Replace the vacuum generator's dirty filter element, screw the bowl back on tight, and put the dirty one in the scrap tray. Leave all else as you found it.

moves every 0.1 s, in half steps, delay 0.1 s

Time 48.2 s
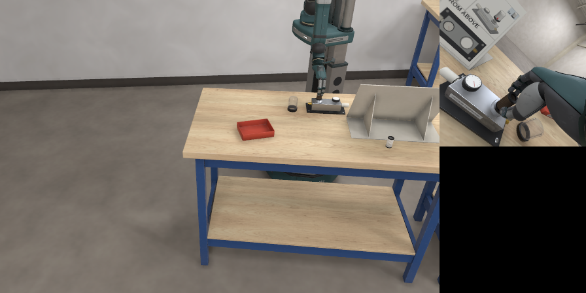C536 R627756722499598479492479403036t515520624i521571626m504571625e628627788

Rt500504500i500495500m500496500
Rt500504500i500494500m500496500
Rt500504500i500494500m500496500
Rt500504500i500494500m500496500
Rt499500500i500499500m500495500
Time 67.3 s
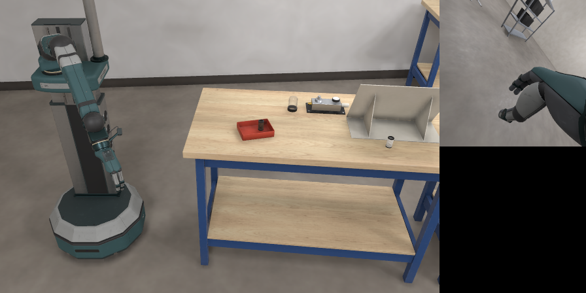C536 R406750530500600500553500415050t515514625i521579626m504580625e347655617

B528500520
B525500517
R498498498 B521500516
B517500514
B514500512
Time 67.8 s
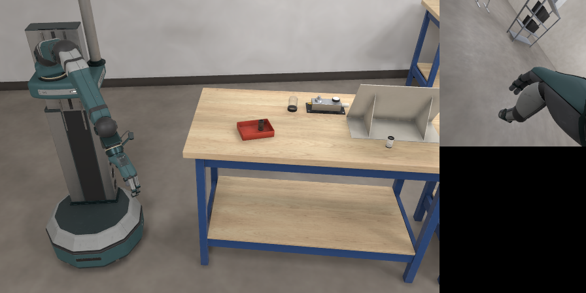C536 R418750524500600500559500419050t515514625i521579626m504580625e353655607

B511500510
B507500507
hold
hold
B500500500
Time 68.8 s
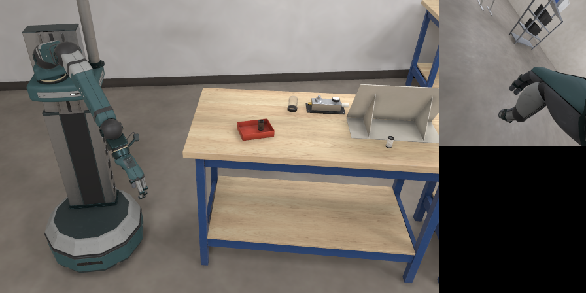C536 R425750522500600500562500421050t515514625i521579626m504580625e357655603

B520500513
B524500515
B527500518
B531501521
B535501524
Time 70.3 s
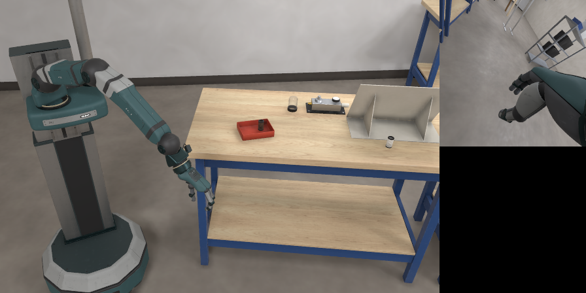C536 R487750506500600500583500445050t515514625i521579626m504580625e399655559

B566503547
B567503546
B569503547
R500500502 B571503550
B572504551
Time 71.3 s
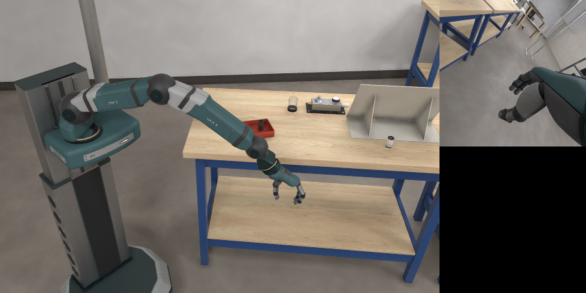C536 R564750514500600500598500480050t515514625i521579626m504580625e463655530

B576504552
B576504552
B575504552
B574504552
B574504552
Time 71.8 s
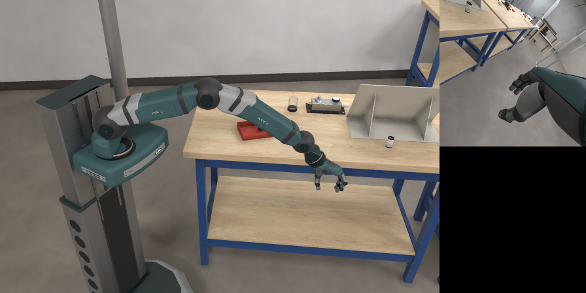C536 R602750530500600500600500500050t515514625i521579626m504580625e499655525

B574504551
B572504549
B571504548
B570503547
B568503545
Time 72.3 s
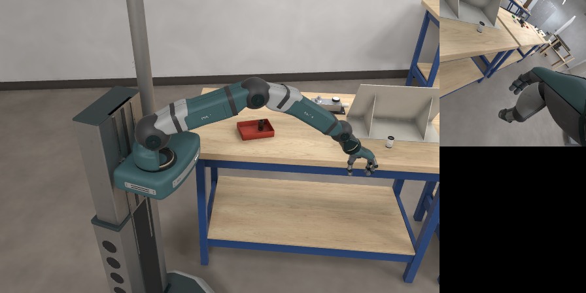C536 R635750553500600500598500520050t515514625i521579626m504580625e535655528

B565503545
B564503544
B562503541
B559502539
B557502537
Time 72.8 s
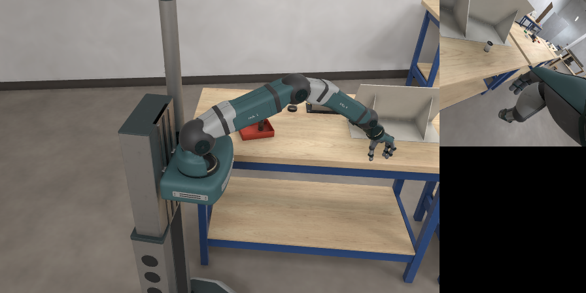C536 R660750577500600500593500537050t515514625i521579626m504580625e565655536

B555502537
B551502535
B548502531
R498498498 B545501529
B542501527
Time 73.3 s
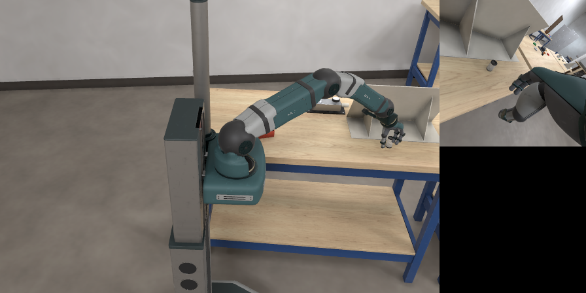C536 R676750600500600500587500549050t515514625i521579626m504580625e588655545

B539501526
B535501523
R500498500 B532501520
B528501518
R502500498 B524500515
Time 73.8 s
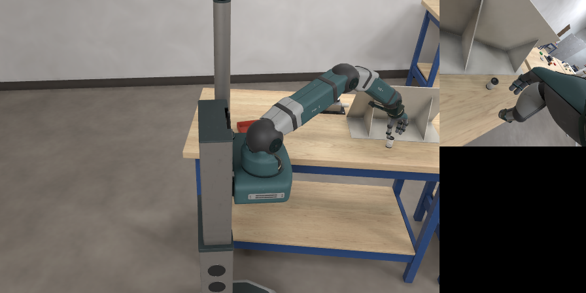C536 R686750618500600500582500558050t515514625i521579626m504580625e602655554

B521500512
B518500511
B513500509
B509500507
B505500506
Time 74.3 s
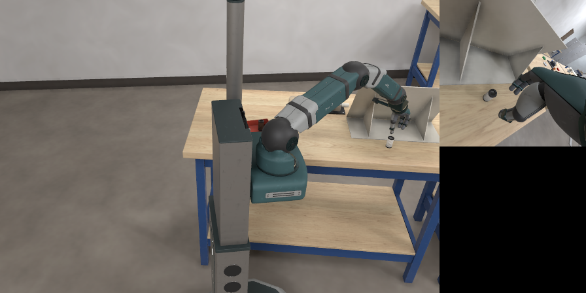C536 R692750625500600500579500561050t515514625i521579626m504580625e610655557

hold
hold
R499508508 B500500500
R501520518500498500500
R503538530500496500500
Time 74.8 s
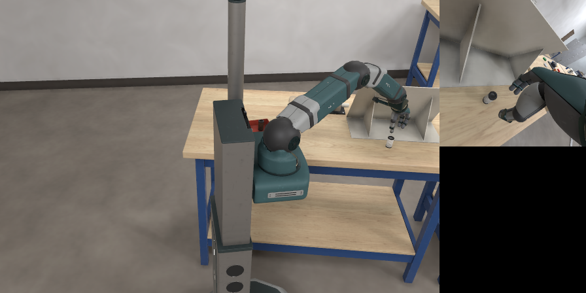C536 R692751627500600500579500561050t515514625i521579626m504580625e610658559

R504544538500496500500
R503538532500496500500
R502526524
R500514512
hold
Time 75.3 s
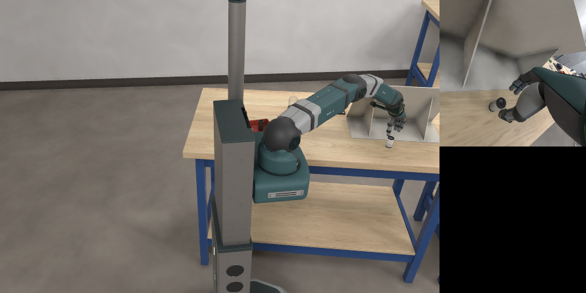C536 R692761635499600500577501564050t515514625i521579626m504580625e611671562

hold
hold
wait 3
R500508498t500506500i500495500m500495500
R501520496
R501536496t500506500i500494500m500495500
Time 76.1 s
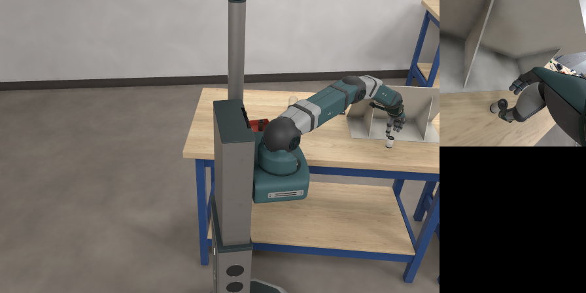C536 R692762635500600500577500564045t515517625i521577626m504577625e611672562

R499546496t500505500i500494500m500495500
R500540498t500504500i500494500m500495500
R500526500t500505500i500494500m500495500
R500512500t500505500i500494500m500495500
R500504500t500505500i500494500m500495500
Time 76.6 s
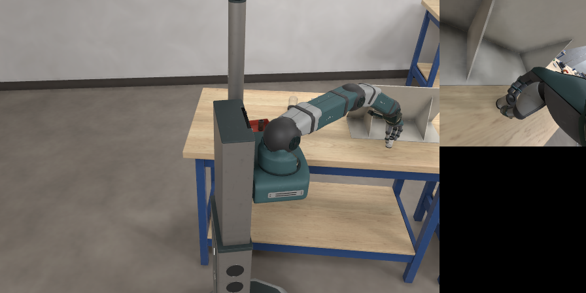C536 R692771634500600500577500564030t515524625i521568626m504570625e612679563

Rt500505500i500494500m500495500
Rt500501500i500498500m500495500
Rm500495500
Rt500504499i500496499m500500499
Rt501510498i500493498m500500499
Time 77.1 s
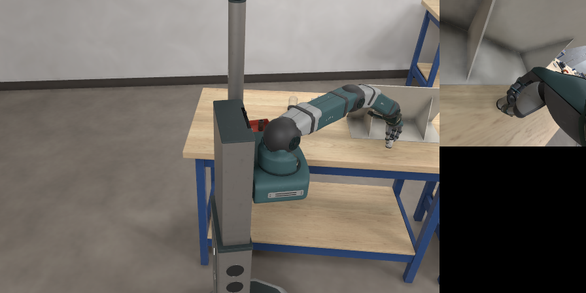C536 R692771634500600500577500564023t515526625i521564626m504563626e612679563

R500498500t501514497i499491498m500498499
R498484498t501514496i499491497
R491466495i499490497m500496499
R469444495500498500500
R443432497500494500500
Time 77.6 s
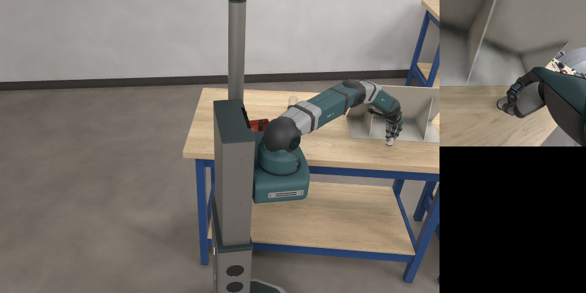C536 R689765633500600500577500564021t514528624i521563626m504564625e610669562

R412446508500490500500t502513497
R385468519500486500500t502514496i499489496m500496498
R372482523498484502500
R370486525498482502500
R368486525498480500500
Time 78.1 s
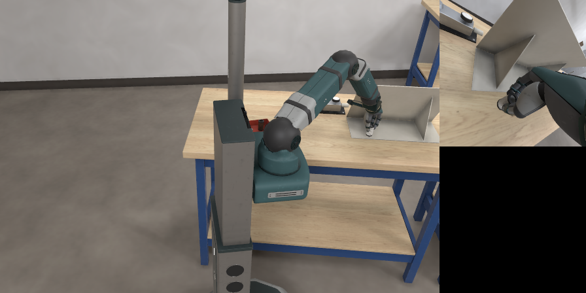C536 R660755637501600500568499574020t514528624i521563625m504563625e598645565

R368486525500480502500
R367486528500480502500
R367486528498480502500
R367486528498478502500
R367486528500478500500
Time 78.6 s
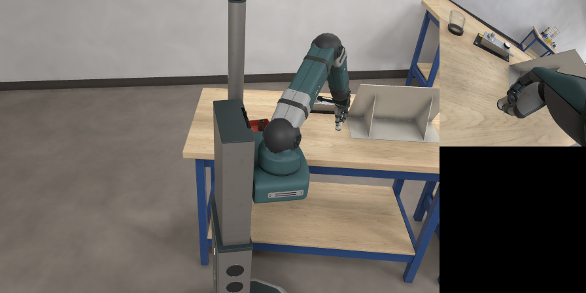C536 R626752644500600500552500585020t514528624i521563625m504563625e583633567

R366488526500476500500
R366488526498476502500
R367486528498476502500
R367486528500476502500
R366486526500476502500
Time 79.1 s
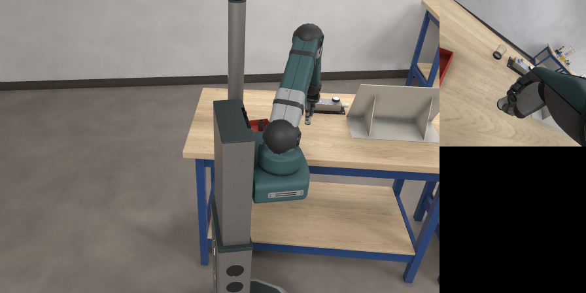C536 R591748650500600500532500595020t514528624i521563625m504563625e567627569

R366484526500474500500
R364486524500474500500
R366486524500476502500
R366486526500476502500
R366486526500476500500
